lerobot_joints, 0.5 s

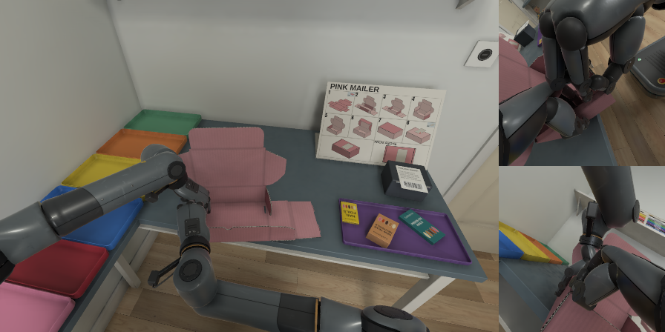R joints 39 4 -81 78 -48 -63 97, 504 233 872, 67 25 -70, 66 24 71, 0, tips 33 44 85, 23 40 121, 6 44 75, -13 40 67. L joints 34 59 -43 99 81 -70 -44, 540 248 814, -3 25 -97, -18 95 26, 4, tips 17 -36 122, 24 -57 122, 6 -57 121, -13 -57 120. Torso joints 639. Base. Head 9 41. Camera 128 10 1403, 75 11 -66, 15 -99 0
{"right_j1.pos": 38.5, "right_j2.pos": 3.7, "right_j3.pos": -80.9, "right_j4.pos": 78.3, "right_j5.pos": -48.2, "right_j6.pos": -63.0, "right_j7.pos": 97.4, "right_grip.pos": 0, "right_thumb_x.pos": 33.4, "right_thumb_y.pos": 43.9, "right_thumb_z.pos": 85.4, "right_index_x.pos": 22.9, "right_index_y.pos": 40.2, "right_index_z.pos": 120.7, "right_middle_x.pos": 5.6, "right_middle_y.pos": 44.1, "right_middle_z.pos": 75.1, "right_ring_x.pos": -13.1, "right_ring_y.pos": 40.3, "right_ring_z.pos": 66.7, "left_j1.pos": 34.3, "left_j2.pos": 59.2, "left_j3.pos": -42.8, "left_j4.pos": 99.3, "left_j5.pos": 81.3, "left_j6.pos": -70.5, "left_j7.pos": -44.5, "left_grip.pos": 4, "left_thumb_x.pos": 16.5, "left_thumb_y.pos": -36.3, "left_thumb_z.pos": 121.8, "left_index_x.pos": 24.4, "left_index_y.pos": -56.6, "left_index_z.pos": 122.0, "left_middle_x.pos": 5.6, "left_middle_y.pos": -57.5, "left_middle_z.pos": 121.5, "left_ring_x.pos": -13.5, "left_ring_y.pos": -57.0, "left_ring_z.pos": 119.9, "t1.pos": 639.3, "forward.pos": 0.0, "left.pos": 0.0, "turn_left.pos": 0.0, "pan.pos": 8.6, "tilt.pos": 41.3}

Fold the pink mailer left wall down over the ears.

{"right_j1.pos": 38.6, "right_j2.pos": 3.2, "right_j3.pos": -81.1, "right_j4.pos": 76.5, "right_j5.pos": -48.2, "right_j6.pos": -62.3, "right_j7.pos": 98.3, "right_grip.pos": 0, "right_thumb_x.pos": 24.4, "right_thumb_y.pos": 44.3, "right_thumb_z.pos": 81.0, "right_index_x.pos": 24.0, "right_index_y.pos": 54.1, "right_index_z.pos": 126.1, "right_middle_x.pos": 5.6, "right_middle_y.pos": 44.1, "right_middle_z.pos": 75.0, "right_ring_x.pos": -12.8, "right_ring_y.pos": 40.3, "right_ring_z.pos": 67.0, "left_j1.pos": 34.4, "left_j2.pos": 58.3, "left_j3.pos": -43.5, "left_j4.pos": 97.9, "left_j5.pos": 81.2, "left_j6.pos": -70.4, "left_j7.pos": -45.0, "left_grip.pos": 0, "left_thumb_x.pos": 20.7, "left_thumb_y.pos": -60.7, "left_thumb_z.pos": 110.9, "left_index_x.pos": 23.5, "left_index_y.pos": -47.7, "left_index_z.pos": 118.7, "left_middle_x.pos": 5.6, "left_middle_y.pos": -55.4, "left_middle_z.pos": 121.1, "left_ring_x.pos": -13.8, "left_ring_y.pos": -55.3, "left_ring_z.pos": 119.5, "t1.pos": 638.1, "forward.pos": 0.0, "left.pos": 0.0, "turn_left.pos": 0.0, "pan.pos": 8.7, "tilt.pos": 41.3}
